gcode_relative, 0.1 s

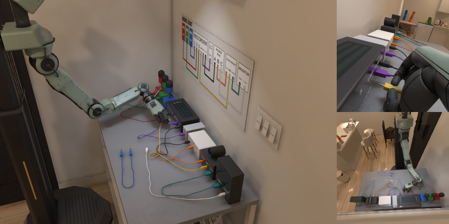R 710 -12 828, 42 -27 -87, -10 -96 25, 0, tips 23 42 128, 25 67 131, 8 54 76, -13 52 67. Base. Camera 211 -1566 1894, 26 81 -52, 95 -32 -1

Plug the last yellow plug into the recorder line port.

G91 G1 X1.0 Y-0.3 Z-0.1 A0.0 B0.0 C0.3 S0.0
